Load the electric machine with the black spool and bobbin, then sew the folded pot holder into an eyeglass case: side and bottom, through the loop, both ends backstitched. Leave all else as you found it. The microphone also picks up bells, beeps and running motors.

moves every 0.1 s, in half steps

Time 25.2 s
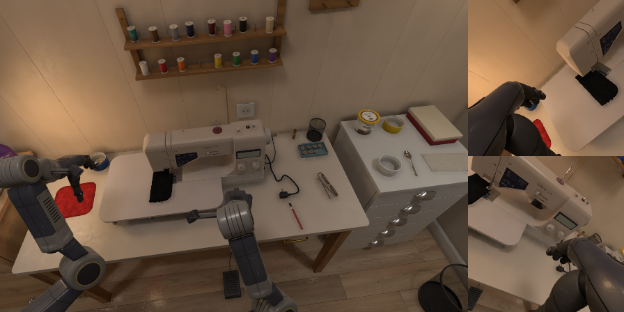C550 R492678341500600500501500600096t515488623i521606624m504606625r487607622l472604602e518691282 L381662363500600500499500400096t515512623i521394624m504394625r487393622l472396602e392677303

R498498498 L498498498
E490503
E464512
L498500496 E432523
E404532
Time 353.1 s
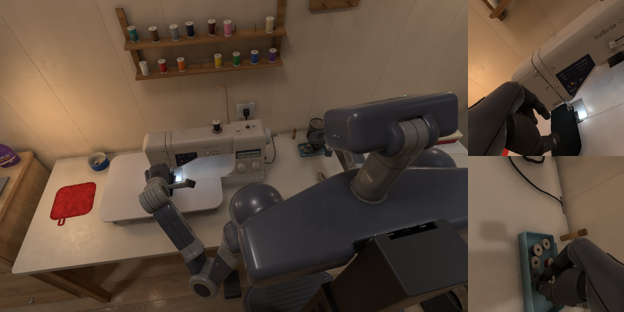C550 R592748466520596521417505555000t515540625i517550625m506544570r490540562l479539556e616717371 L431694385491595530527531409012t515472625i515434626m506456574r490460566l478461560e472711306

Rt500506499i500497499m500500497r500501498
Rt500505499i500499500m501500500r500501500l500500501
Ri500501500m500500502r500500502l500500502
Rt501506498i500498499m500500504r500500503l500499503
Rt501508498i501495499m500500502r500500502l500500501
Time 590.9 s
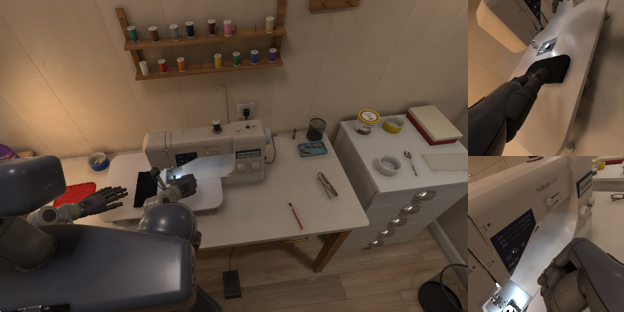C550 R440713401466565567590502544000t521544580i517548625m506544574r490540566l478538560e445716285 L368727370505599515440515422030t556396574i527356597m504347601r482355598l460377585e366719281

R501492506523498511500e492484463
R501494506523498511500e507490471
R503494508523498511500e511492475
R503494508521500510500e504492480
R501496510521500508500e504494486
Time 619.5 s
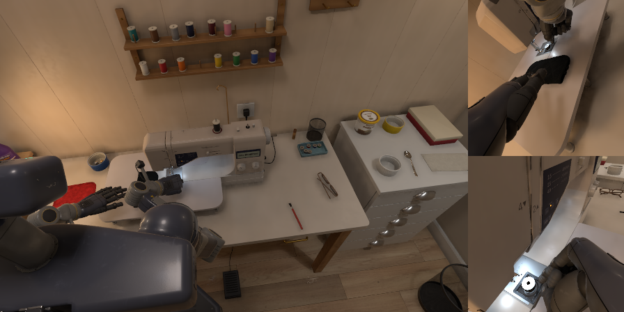C550 R426729409483582555595499531000t521544580i516552626m506544574r490540566l478538560e469717334 L368727370505599515440515422030t556396574i527356597m504347601r482355598l460377585e366719281

R488504499i503485494
Ri503484494
hold
R492502499i500492497
R500496498i499501500
Ri499502501
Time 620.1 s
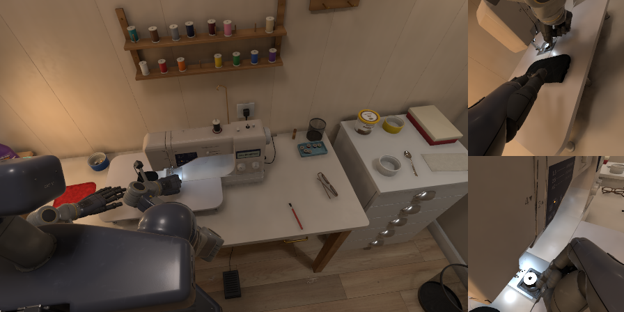C550 R424730409482582555595500532000t521543581i519542622m506544574r490540566l478538560e469717334 L367727370505599515440515422030t556396574i527356597m504347601r482355598l460377585e366719281

Ri499502501
hold
Ri499502501
Ri499503501
R498498500
R496498502
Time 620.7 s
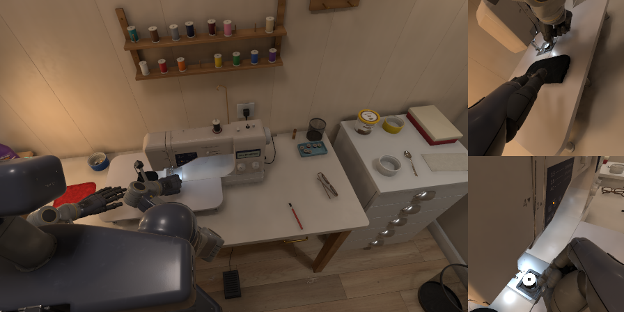C550 R424730408482582555595500532000t521544580i517546624m506544574r490540566l478538560e469717334 L367727370505599515440515422030t556396574i527356597m504347601r482355598l460377585e366719281

R496500504
R496500504
R496500504
R498500504i500502500
R498500504
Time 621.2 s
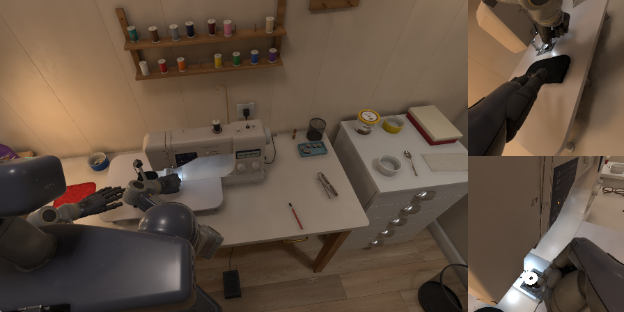C550 R423730410482582555595500532000t521544580i517547624m506544574r490540566l478538560e468716336 L368727370505599515440515422030t556396574i527356597m504347601r482355598l460377585e366719281

hold
R498498500i500502501
hold
hold
hold
Ri499501500
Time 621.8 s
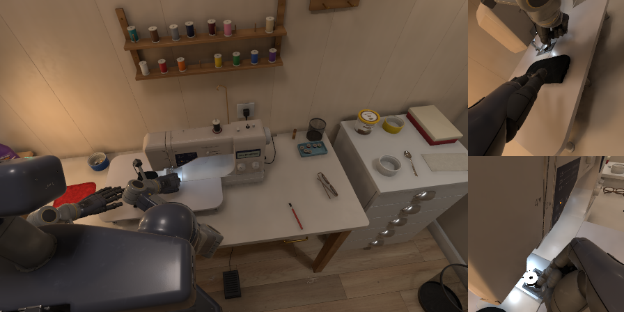C550 R423730410482582555595500532000t521544580i518547624m506544574r490540566l478538560e468716337 L368727370505599515440515422030t556396574i527356597m504347601r482355598l460377585e366719281

hold
R500504498
R500508498
R500514498i500502501
R500518498
